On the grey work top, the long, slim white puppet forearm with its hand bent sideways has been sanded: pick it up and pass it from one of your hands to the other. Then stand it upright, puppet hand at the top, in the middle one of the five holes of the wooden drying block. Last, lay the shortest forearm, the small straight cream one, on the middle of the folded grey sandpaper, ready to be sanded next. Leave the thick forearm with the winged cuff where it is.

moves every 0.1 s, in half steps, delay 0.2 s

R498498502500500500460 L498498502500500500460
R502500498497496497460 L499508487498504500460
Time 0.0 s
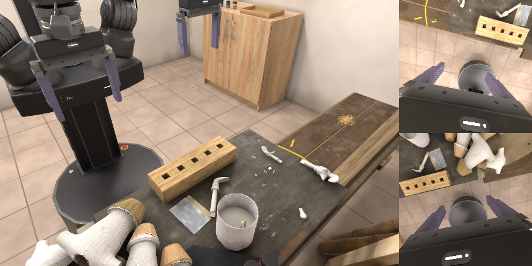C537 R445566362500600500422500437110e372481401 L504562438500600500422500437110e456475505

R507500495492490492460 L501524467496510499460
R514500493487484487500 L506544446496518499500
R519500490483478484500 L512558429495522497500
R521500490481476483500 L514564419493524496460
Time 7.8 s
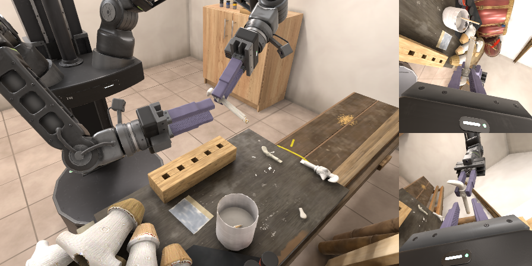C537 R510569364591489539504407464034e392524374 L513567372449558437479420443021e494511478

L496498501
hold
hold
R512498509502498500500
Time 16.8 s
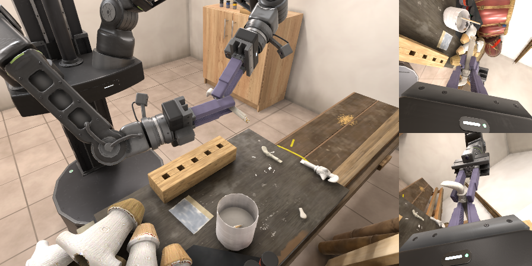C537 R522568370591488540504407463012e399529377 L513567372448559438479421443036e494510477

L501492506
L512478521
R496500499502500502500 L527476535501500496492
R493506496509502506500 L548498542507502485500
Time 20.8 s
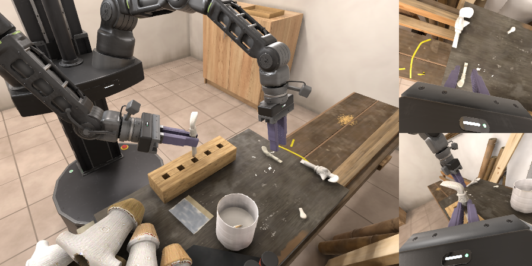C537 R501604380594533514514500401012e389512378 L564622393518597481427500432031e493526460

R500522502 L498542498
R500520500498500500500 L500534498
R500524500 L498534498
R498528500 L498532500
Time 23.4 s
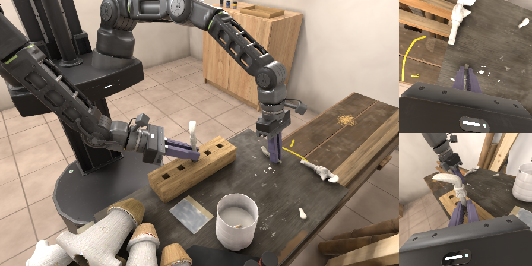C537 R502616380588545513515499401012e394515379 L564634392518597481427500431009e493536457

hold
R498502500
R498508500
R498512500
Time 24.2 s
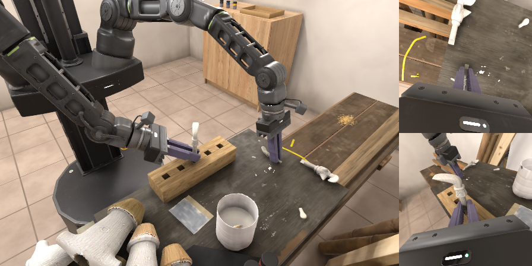C537 R502618380586549513515500401012e394516379 L564634392518597481427500431009e493536457

hold
hold
R498498500500500500514
R498498500500500500503
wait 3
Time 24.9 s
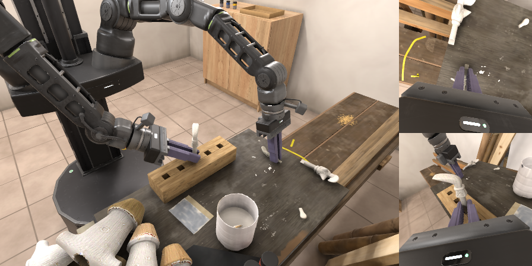C537 R502619380586549513515500401016e394516379 L564634392518597481427500431009e493536457

R500500502
hold
hold
hold
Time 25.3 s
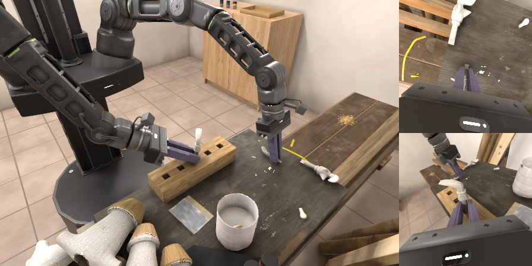C537 R502619380586549513515500401015e394516379 L564634392518597481427500431009e493536457

hold
hold
hold
R500500502
hold
hold
hold
R498498502500500500519
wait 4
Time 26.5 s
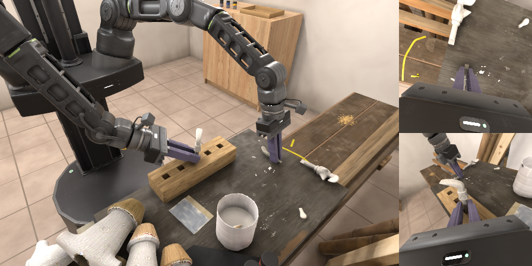C537 R502619380586549513515500401022e395516379 L564634392518597481427500431009e493536457

hold
R488496499 L491496496
R468490495 L473480482e496480501
R444482494500500500540 L451468462e486466491
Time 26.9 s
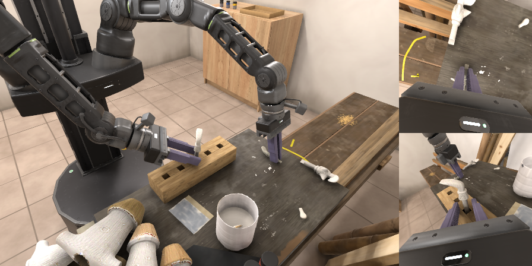C537 R501619380586549513515500401034e395516379 L564634392518597481427500431009e493536457

R425478495500500500540 L434468446
R418472502500500498540 L425470440
R418464517500498498540 L425462440
R421462525500498500536 L441450454
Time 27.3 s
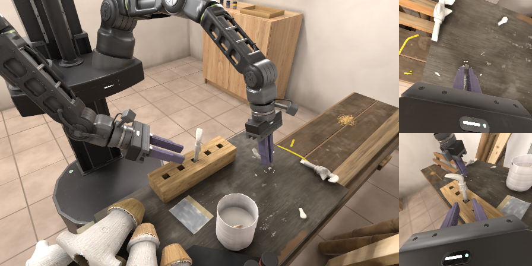C537 R486614379586549512514500401044e385507378 L550628381518597481427500432009e488527453

R422460528e453448518 L467440474
R431464525 L478436481
R448474521 L471436475
R468484513 L453456461
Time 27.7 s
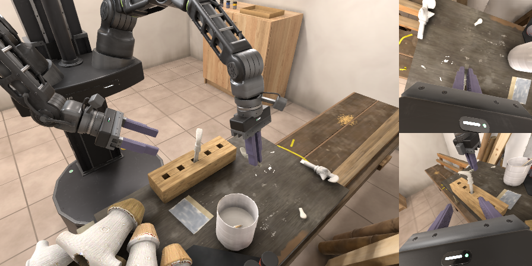C537 R469606384586549512515499401079e374496381 L541616373518597481427500431009e483519450

L434484446
L422508437
R500500502 L422514435
L422516437
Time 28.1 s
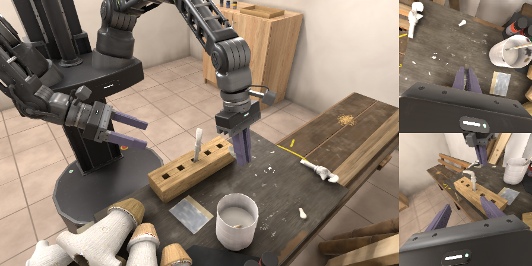C537 R465604386586549513515500401080e371494382 L530611363518597481427500431009e479517447

L419518439
L416522438
L414524436
L431532450
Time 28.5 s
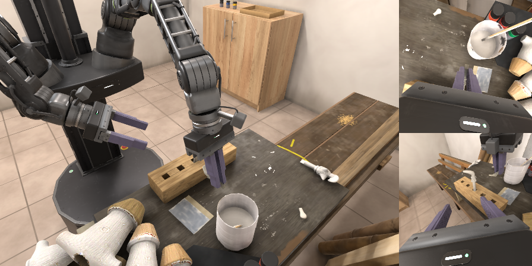C537 R465604386586549513515500401080e371494382 L510616347518597482427500431009e467524435

L461542475
L486536491
hold
hold
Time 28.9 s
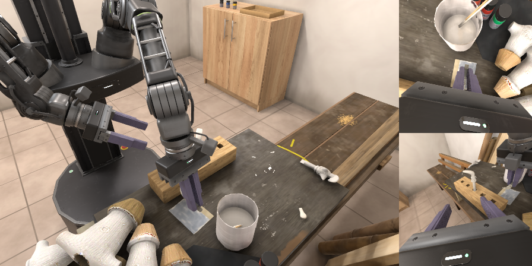C537 R465604386586549513515500401080e371494382 L500624339518597481427500431009e462533429

hold
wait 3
L501498504
hold
hold
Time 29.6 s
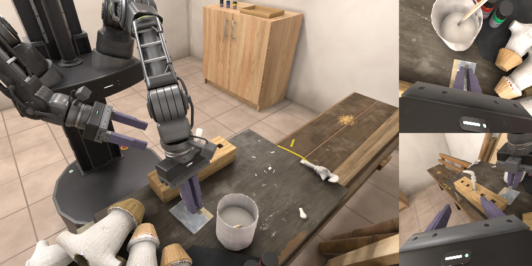C537 R465604386586549513515500401080e371494382 L500624339518597481427500432009e462533429

hold
L500522500
L498544498
L498546498
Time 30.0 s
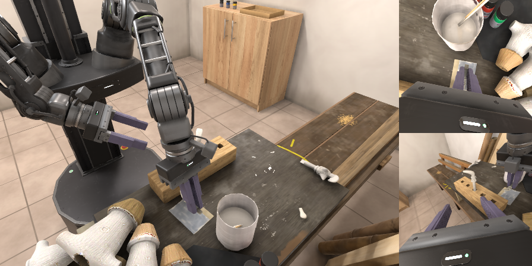C537 R465604386586549513515500401080e371494382 L500626339518597481427500431009e462534429

L498532500498500500515
L499518504
L499504504
hold
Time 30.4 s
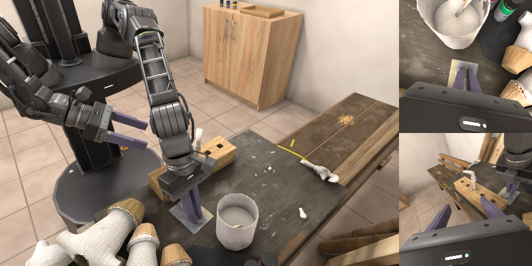C537 R465604386586549513515500401080e371494382 L500634339518597481427500432009e461540428

hold
hold
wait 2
L500472502
L499442504500500500526
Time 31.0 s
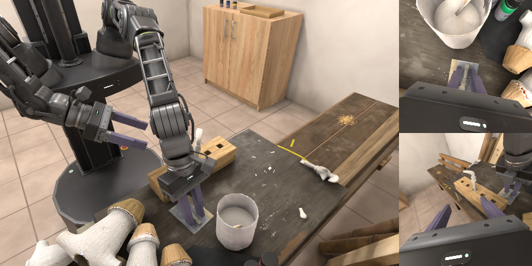C537 R465604386586549513515500401080e371494382 L500634339518597481427500432024e462540428

L490416510
L477404519
L471400528
L470406534
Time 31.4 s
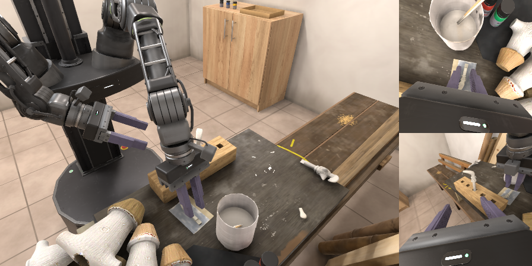C537 R465604386586549513515500401080e371494382 L499620340518596480427499431033e461525431

L477422532
L482444525
L491470514
L497490505
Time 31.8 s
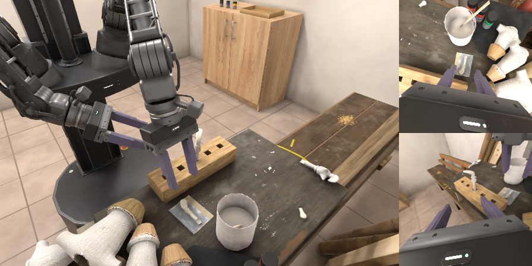C537 R465604386586549513515500401080e371494382 L493602346518596480427499431050e459508438

hold
hold
hold
hold
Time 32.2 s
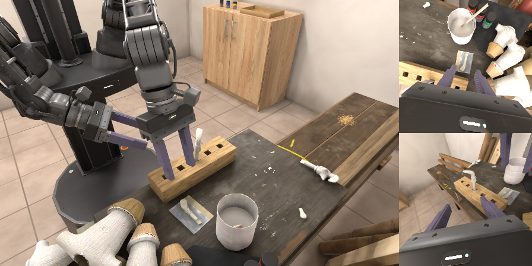C537 R465604386586549513515500401080e371494382 L492599347518597481427500431050e459507438

hold
hold
hold
hold
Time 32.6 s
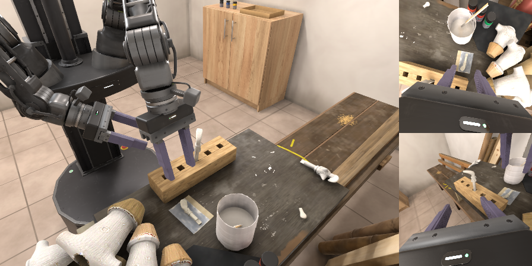C537 R465604386586549513515500401080e371494382 L492599347518597481427500432050e459507438

hold
hold
hold
hold
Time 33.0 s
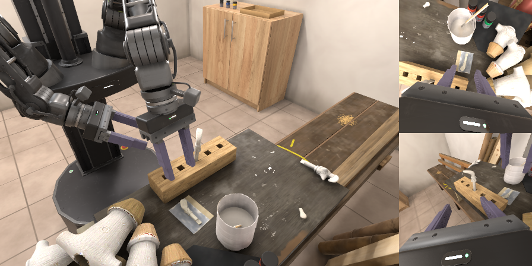C537 R465604386586549513515500401080e371494382 L492599347518597481427500432050e459508438

done
